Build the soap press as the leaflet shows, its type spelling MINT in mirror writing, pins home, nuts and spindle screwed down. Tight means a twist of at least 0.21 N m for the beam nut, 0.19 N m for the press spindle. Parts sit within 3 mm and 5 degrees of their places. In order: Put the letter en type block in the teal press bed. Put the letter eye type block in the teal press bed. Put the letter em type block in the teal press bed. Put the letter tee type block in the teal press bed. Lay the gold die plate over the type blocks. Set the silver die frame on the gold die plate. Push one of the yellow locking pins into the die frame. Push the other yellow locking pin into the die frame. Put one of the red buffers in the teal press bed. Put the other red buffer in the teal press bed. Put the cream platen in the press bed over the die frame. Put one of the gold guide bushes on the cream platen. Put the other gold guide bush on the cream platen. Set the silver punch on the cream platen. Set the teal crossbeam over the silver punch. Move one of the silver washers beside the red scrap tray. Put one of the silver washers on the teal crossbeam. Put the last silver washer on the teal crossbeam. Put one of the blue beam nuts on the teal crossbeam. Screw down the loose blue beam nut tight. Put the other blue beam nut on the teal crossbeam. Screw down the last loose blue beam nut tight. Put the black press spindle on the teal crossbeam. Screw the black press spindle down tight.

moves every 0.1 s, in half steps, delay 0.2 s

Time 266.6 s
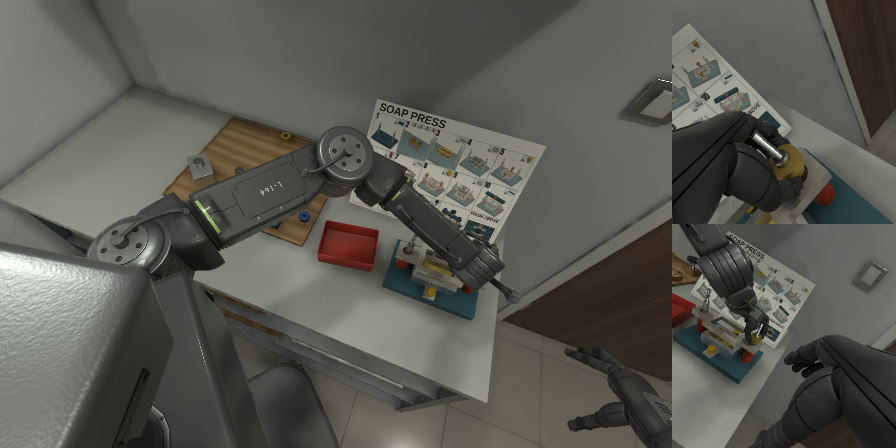C557 R593625261480596519532488594081t513490603i518589604m503590605r489590602l476588586e560610171 L589661323513599495438504421013t514472603i521444605m505450603r492464547l481465543e505591339

L497496503
L497476503e499476501
L497456503
L496436501t501484494i498511497m499504498
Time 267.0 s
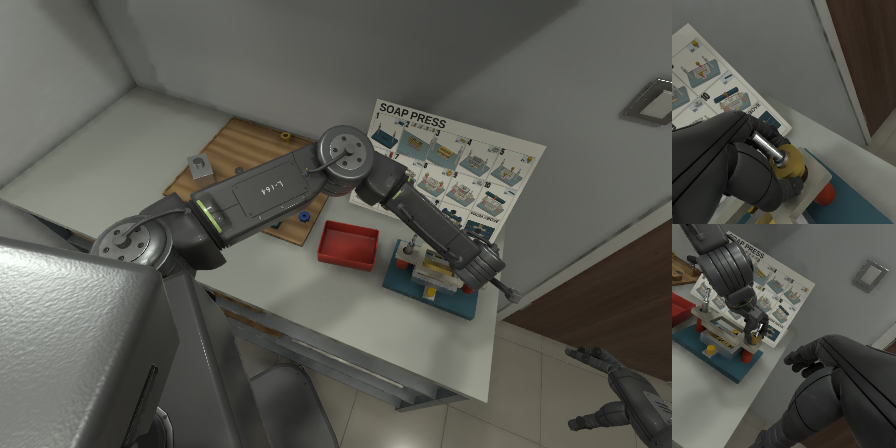C557 R593626261479596519532488594081t513490603i518589604m503590605r489590602l476588586e560610171 L589661323513599495438504421013t514472603i521444605m506450603r492464547l481465543e505591340

L494428500t502486496i498508498m499502499
L497428500t502489497i498506499m500501500
L497434500t502495499i498504499m500499501
L499450501t501496500m500498501r500500501
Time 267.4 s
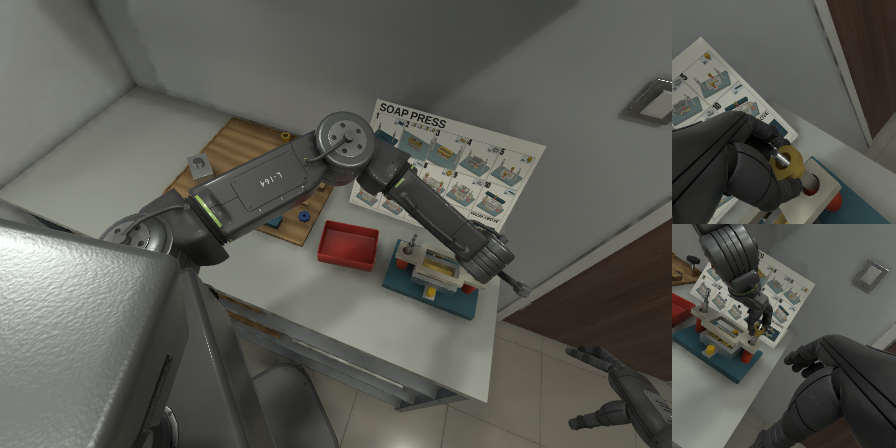C557 R593625261479596519532488594081t513490603i518589604m503590605r489590602l476588586e559609170 L589653323513599495439504421013t513473603i521445605m505450603r492464547l481465543e504586341

L497468500503500500500t501497499r500501501l501501501
L497490500i500504499r500501502l501501502
L497506500t501496499r500501502
L497510500501500499500t501493498i500504499m500501499
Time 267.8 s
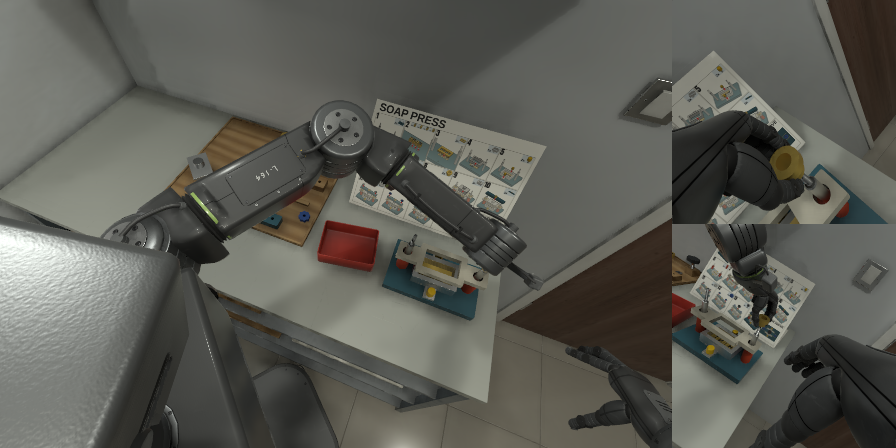C557 R593625261479596519532488594081t513490603i518589604m503590605r489590602l476588586e559609170 L589645323513599496439505421016t513474604i520444606m505448605r492464548l482465543e503582341

Lt501488497i499507499m500503499
Lt502486496i498508498m500504498r500499499l500500499
Li498509498r500499498
Lt502490497m500503499
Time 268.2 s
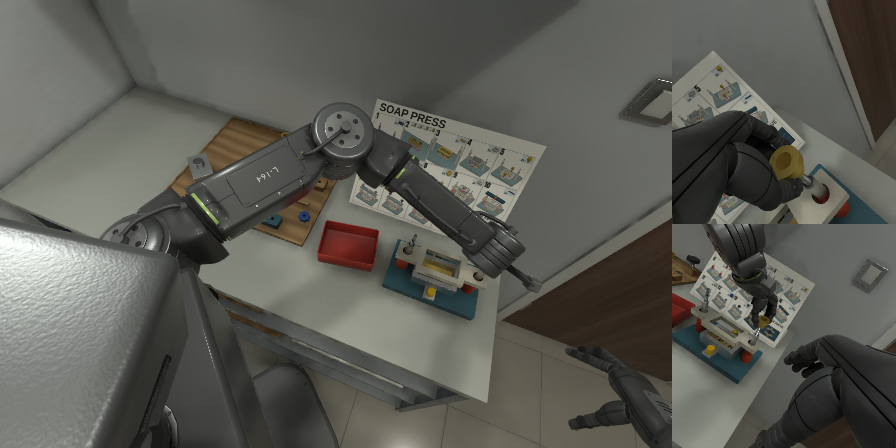C557 R593625261479596519532488594081t513490603i518589604m503590605r489590602l476588586e559609170 L589647323513599497439505421014t513473604i521444606m505448604r492465550l482466545e504582341

Lt502492498i499508498m500501500l500499499
L496502501t501495499i499506499m500500501
L496516498t501496500m500499501
L496530498t501497499i499505499r500501502l500501502e509514492
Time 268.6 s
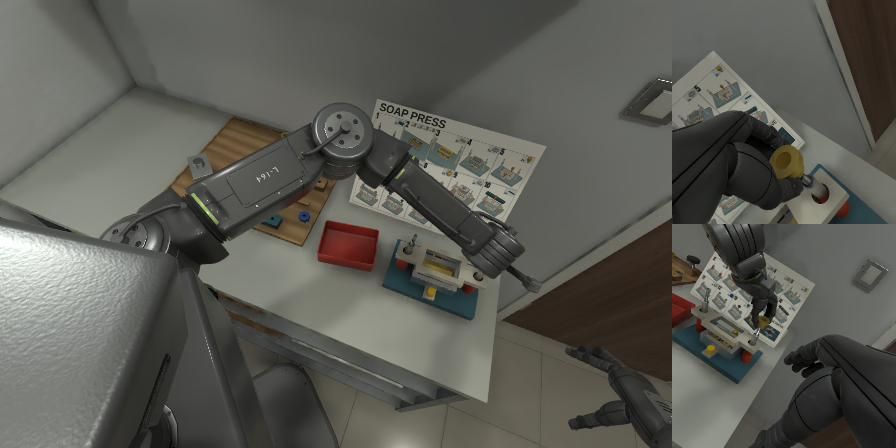C557 R593625261479596519532488594081t513490603i518589604m503590605r489590602l476588586e559609170 L589647323513599497439506421014t513473604i520444606m505449604r492464548l482465543e504582341

L496540498t501498499i500504499m500499500
L496540498499500499500t500498499r500501503l501501503
L494536500497500497500t500498500i500503499r500501503l501501502
L494532500496500493500l501501502
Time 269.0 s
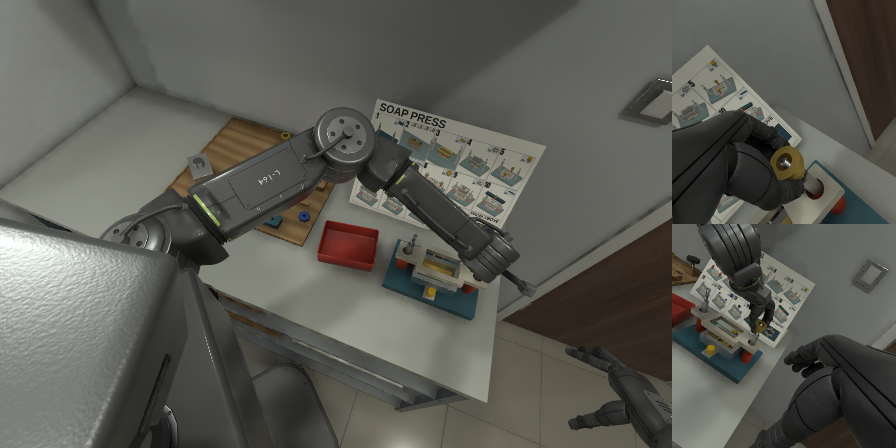C557 R593625261479596519532488594081t513490603i518589604m503590605r489590602l476588586e559609170 L589651323513599497439506421016t513475604i520445606m505448605r492465550l482466545e504584340

L494528503492500488500t501495499i499503499
L494528503489500486500t501496499
L494526503490500487500t500498500i499503500
L494524503492500488500t499500500
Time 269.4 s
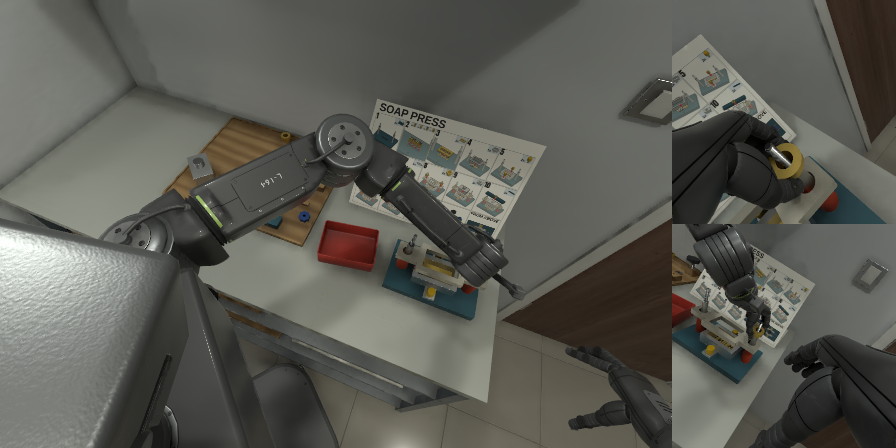C557 R593625261479596519532488594081t513490603i518589604m503590605r489590602l476588586e559609170 L589656322517598494439506421014t513473604i520446605m505447605r492466552l483467547e504587341

hold
Lt500502500i500502499m501499500r500500501l500500501
Lr500500502
L496500498l500500501
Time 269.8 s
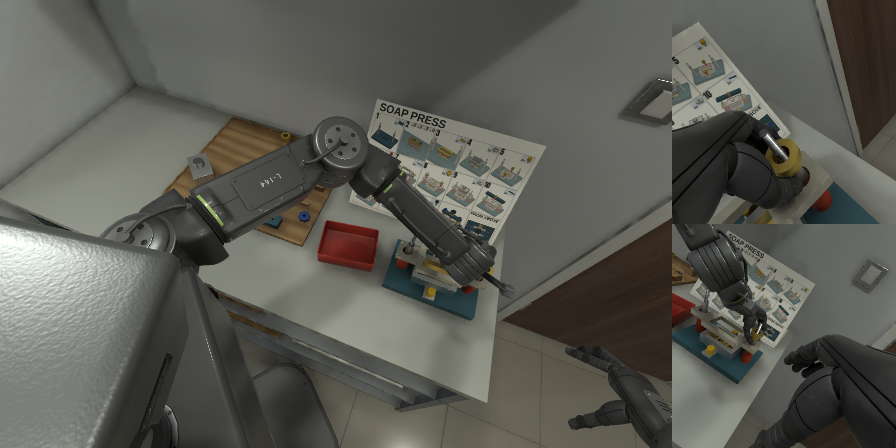C557 R593625261479596519532488594081t513490603i518589604m503590605r489590602l476588586e559609170 L589660323522597490439506421013t513473604i520446606m505447605r492466552l483467547e502591343

Lt500501500i500500499r500500502l500500502
L497498500i500501500
Li500501500
hold
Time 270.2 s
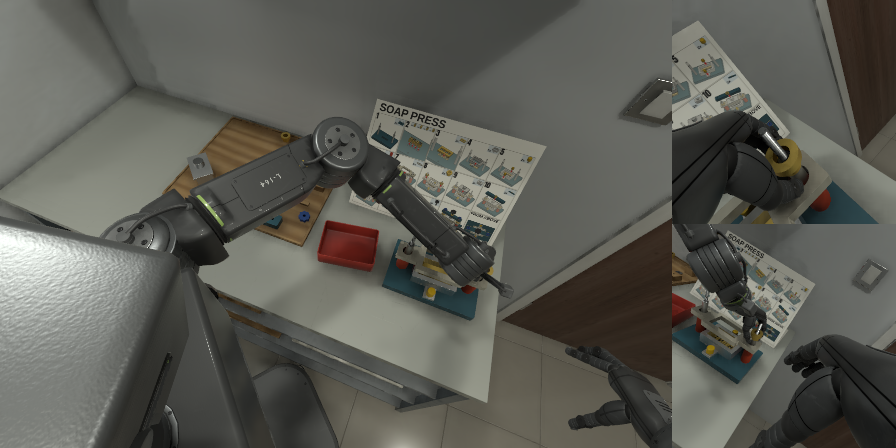C557 R593625261479596519532488594081t513490603i518589604m503590605r489590602l476588586e559609170 L588660323523597490439506421016t513474604i520446605m506446605r492466555l482467549e502591344

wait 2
Lt500502500i500500499m500498500
Lt500508500i499494499m500493500
Lt500513500i500486499m500487500
Lt500517500i500479499m500484500
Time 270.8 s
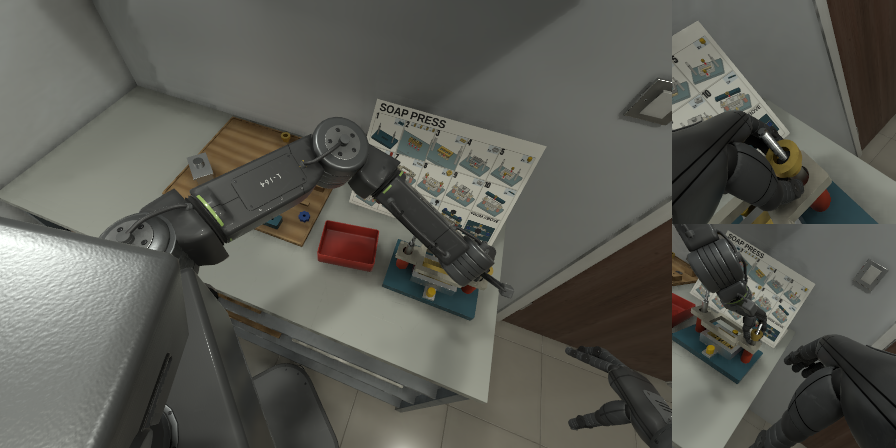C557 R593625261479596519532488594081t513490603i518589604m503590605r489590602l476588586e559609170 L589660323522597490439506421017t513475604i520446605m506446605r492466555l482467550e502591344

Lt500514500i499480499m500487500
Li500492500
Li500501501
Lt500501500
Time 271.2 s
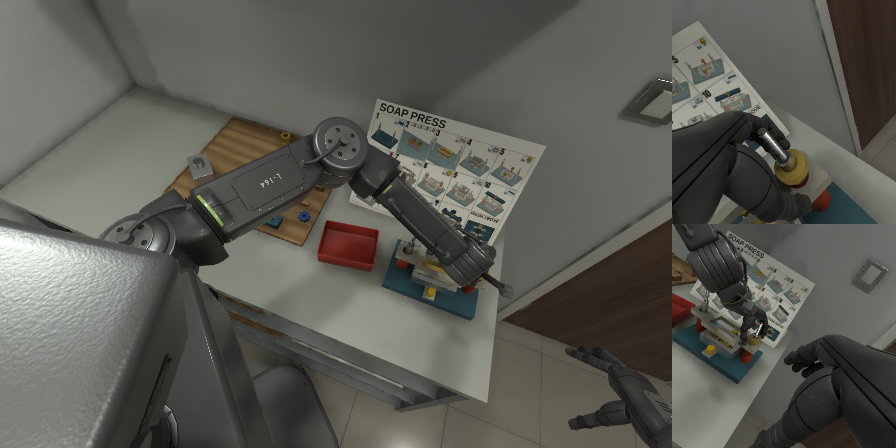C557 R593625261479596519532488594081t513490603i518589604m503590605r489590602l476588586e559609170 L589660323522597490439506421052t513492604i520425604m506429605r492466555l482467550e502591344

Li500503501
hold
hold
hold
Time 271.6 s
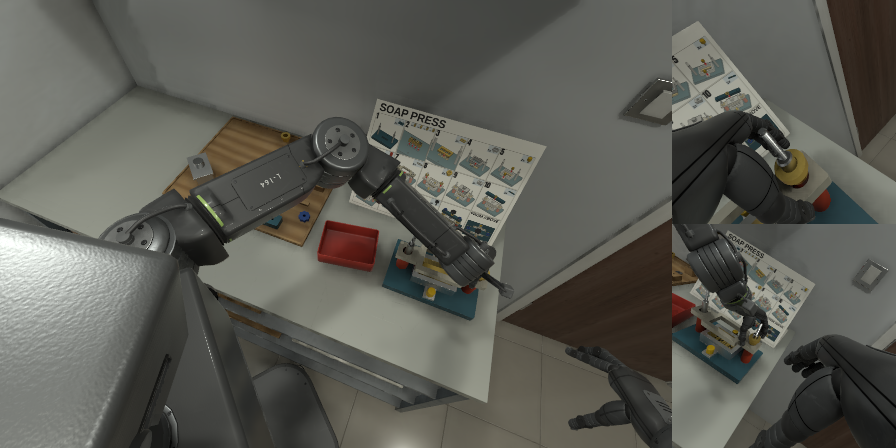C557 R593625261479596519532488594081t513490603i518589604m503590605r489590602l476588586e559609170 L589660323523597490439506421056t513495604i520426605m506427605r492466555l482467550e502591344

hold
L496496501499496499500
L491496503497490500500
L489498503493480498500
L484500504490472498500
L483500502490470498500
L483500502493470498500
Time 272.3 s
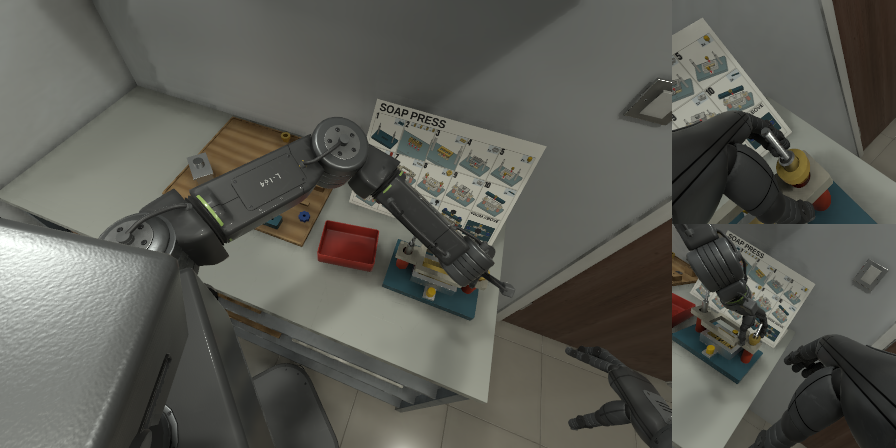C557 R593625261479596519532488594081t513490603i518589604m503590605r489590602l476588586e559609170 L588660323523597489443505418056t513495604i520426606m506427605r492466555l482467550e502591344

L486502502493476498500
L490500501496482498500
L493500501
L494498500499494499500
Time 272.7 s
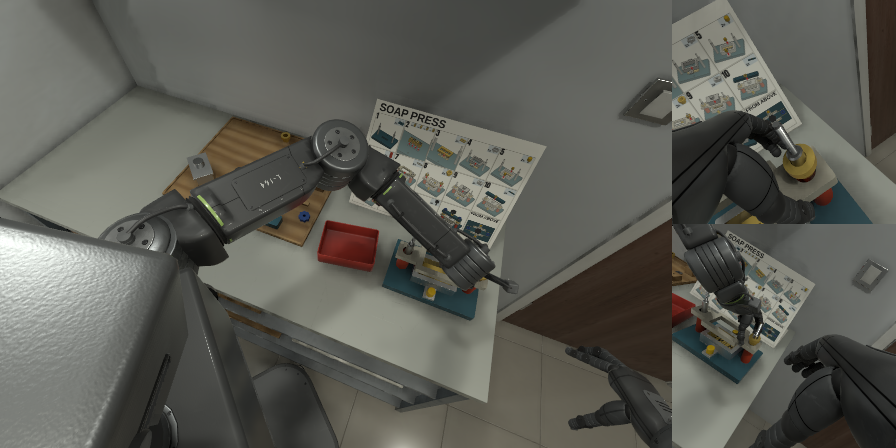C557 R593625261479596519532488594081t513490603i518589604m503590605r489590602l476588586e559609170 L586660323526596489456501410056t513495604i520426606m506427605r492466555l482467550e502592343

hold
hold
hold
L504506499499500499500
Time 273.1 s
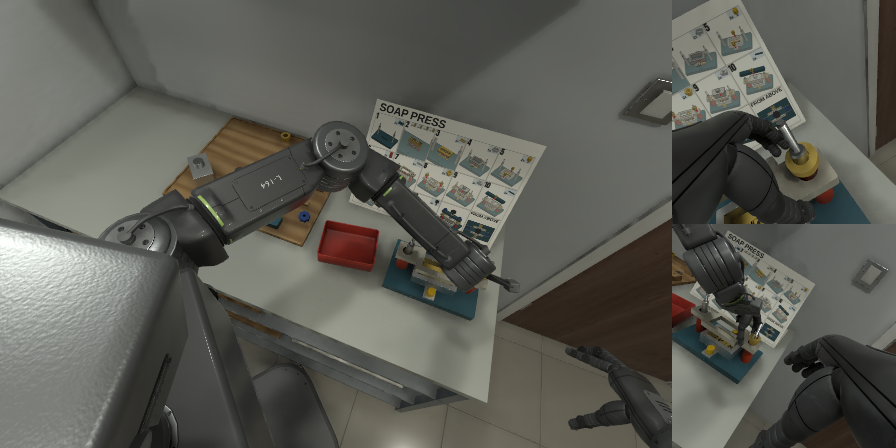C557 R593625261479596519532488594081t513490603i518589604m503590605r489590602l476588586e559609170 L585660323527596489461500408056t513495604i520426606m506427605r492466555l482467550e503593343

L507512496497500497500
L507516496
L503518500t500496500i500502500m500503500
Lt500491500i500508500m500508500
L499508501t500488500i500511500m500512500
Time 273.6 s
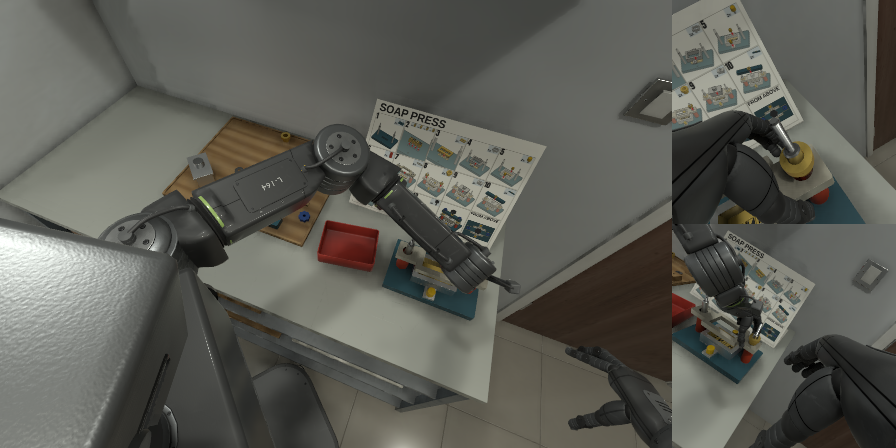C557 R593625261479596519532488594081t513490603i518589604m503590605r489590602l476588586e559609170 L587662323528595488461500408056t513495604i520426606m506427605r492466555l482467550e503594343

Lt500497500i500504500m500504500
Lt500496500
Lt501489499i500502500m499504499r500500498l500500498
Lt501482497i499507499m499508498
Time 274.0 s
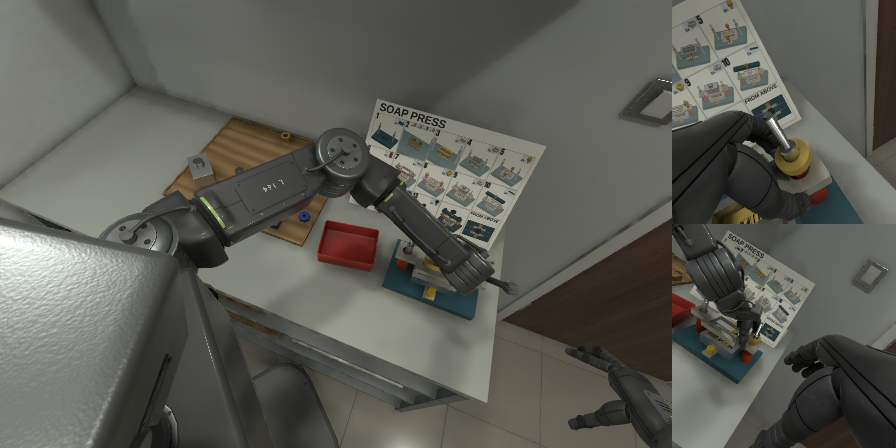C557 R593625261479596519532488594081t513490603i518589604m503590605r489590602l476588586e559609170 L587663323528595488461500408042t513488604i520433606m506434605r492466555l482467550e503595342

Lt501484497r500500497
Lt501482496i499510498m500511497l501500498
Lm500511498r499500498
Lr499500498l501500498
Lr500500498l500500498
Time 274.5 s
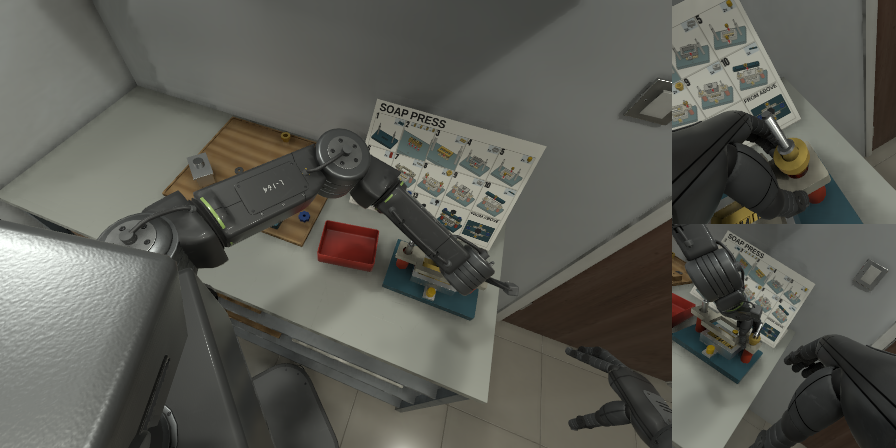C557 R593625261479596519532488594081t513490603i518589604m503590605r489590602l476588586e559609170 L587664323528595488461500408039t512486604i519434605m505434605r492466552l483467547e503595342

L497498503
Lr500499498l500500498
L500498506500498500500
L500500506e503494494
Li500508499r500499498l500499499e503494494
hold
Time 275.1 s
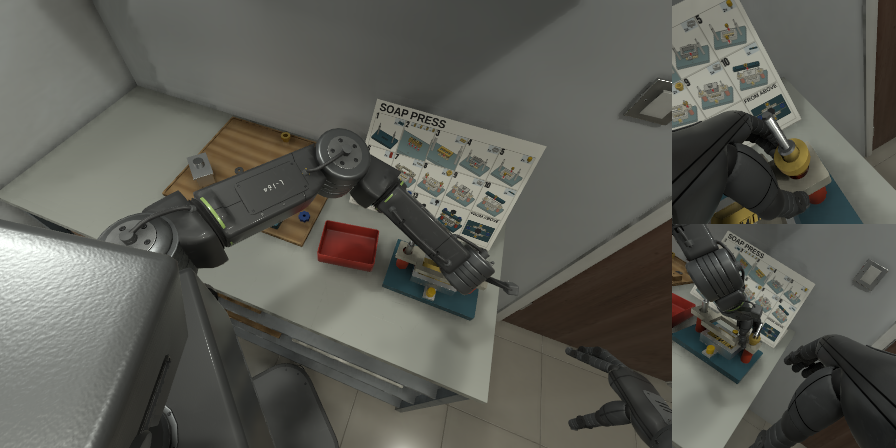C557 R593625261479596519532488594081t513490603i518589604m503590605r489590602l476588586e559609170 L587664323528595488461500408039t512486604i519435605m505435605r492465549l482467544e503595342

hold
hold
hold
hold
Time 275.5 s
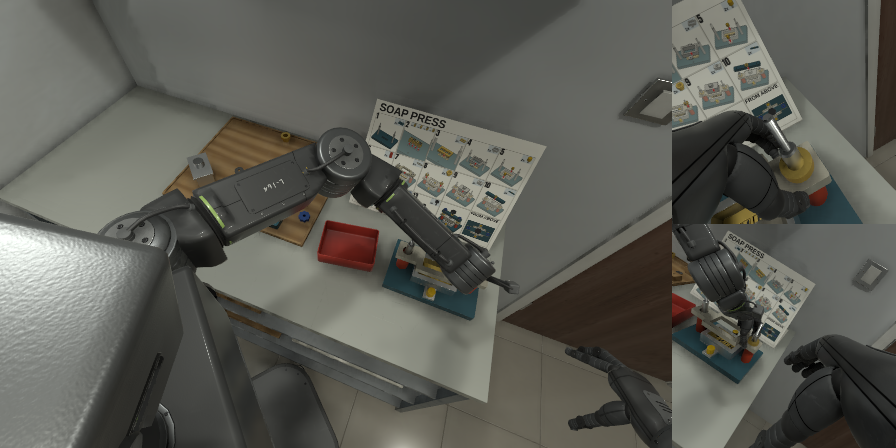C557 R593625261479596519532488594081t513490603i518589604m503590605r489590602l476588586e559609170 L587664323528595488461500408039t513486604i520435605m505435605r492464547l482466543e504594342

L499498501
L500498500
hold
Lt501485497i499506499m500507498l500499500
L499498501t500495500i500502500m500502500
L499496501t500501500i500499500m500499500l500501500
Lt500501500i500499500m500499500l500501500
L499494501t500501500i500498500m500498500
L497488500t500502500i500497500m500498500
L497482500t501506500i500494500m500495500r500501501l501500501
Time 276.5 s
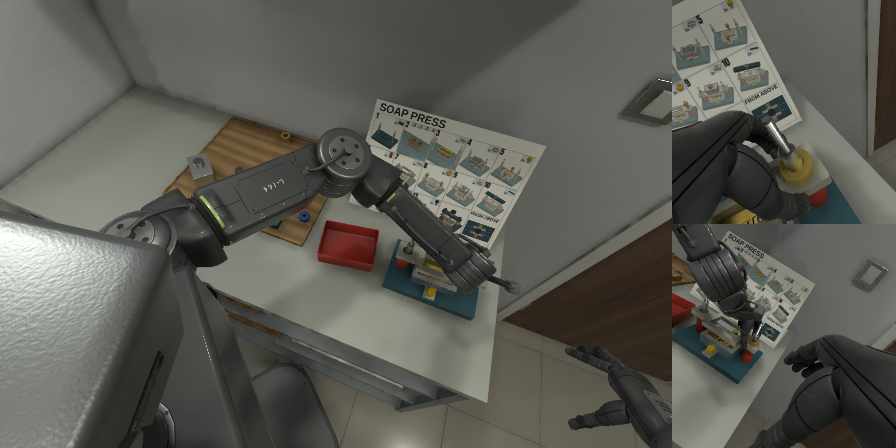C557 R593625261479596519532488594081t513490603i518589604m503590605r489590602l476588586e559609170 L588663323528595488461500408043t512488604i520433605m505433605r492464547l482466543e504594341

L497476500t501507500m500494500r500502503l500500503
L497474500t500505500r500501505l500499504
L497478500t500502500l500501504
Li500499500r500500502l500500502
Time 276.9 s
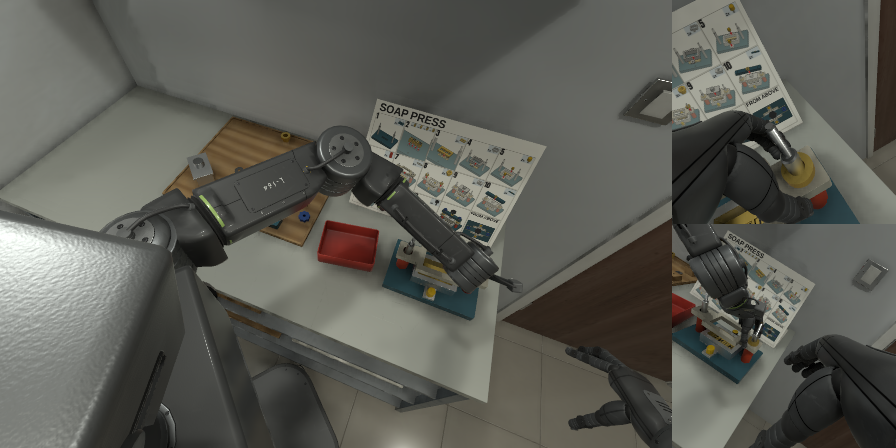C557 R593625261479596519532488594081t513490603i518589604m503590605r489590602l476588586e559609170 L588661323528595488462500408053t513493605i520428605m505429605r492466548l482466544e504593342

Lr500500502l500500501
Ll500500501
Lr500500502
Lr500500502l501501502
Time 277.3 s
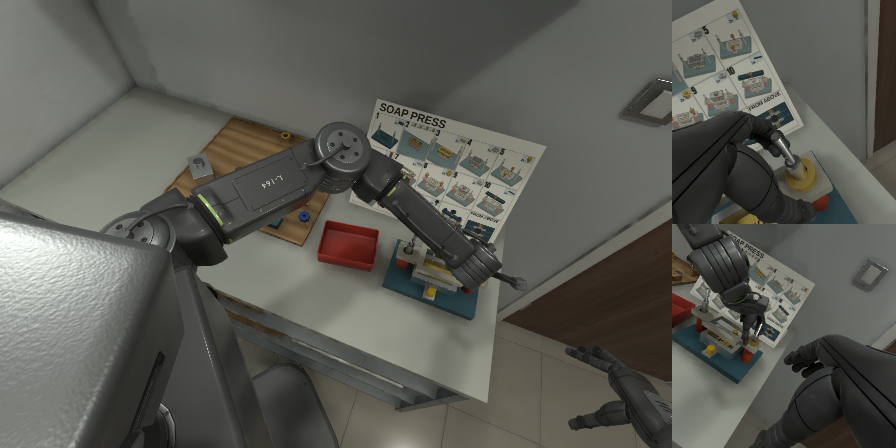C557 R593625261479596519532488594081t513490603i518589604m503590605r489590602l476588586e559609170 L588659323528595488461500408056t513496605i520427605m505427605r492466553l481466548e504592342

L494498503
L484492515500502500500
L470484532
Re501502504 L446476557500504500500e451476555
L429472579499506499500e428470572
